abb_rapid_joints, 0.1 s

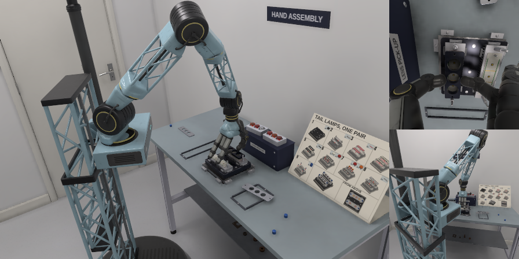R joints 20 42 39 126 -56 31 -146, 562 118 82, 1 0 -100, -87 -48 -1, 29, tips 0 -29 159, 30 116 164, 0 24 161, -30 119 162. Torso joints 603. Base. Camera 405 -1268 936, -1 89 -46, 99 -4 -10
MoveAbsJ [19.6,42.1,39.1,125.9,-55.7,30.6,-146.2], vmax, fine, tool0;
g_MoveTo 29.4;
Set_thumb [0.0,-28.9,158.5];
Set_index [30.3,116.0,164.4];
Set_middle [0.0,23.8,160.6];
Set_ring [-30.3,119.1,162.0];
Set_torso [603.4];
Set_base [0.0,0.0,0.0];

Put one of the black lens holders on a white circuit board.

MoveAbsJ [19.3,42.3,38.8,125.9,-56.0,30.5,-145.8], vmax, fine, tool0;
g_MoveTo 14.5;
Set_thumb [0.0,-15.0,151.6];
Set_index [30.3,119.2,161.1];
Set_middle [0.0,4.3,151.0];
Set_ring [-30.3,120.6,161.0];
Set_base [0.1,0.0,0.0];
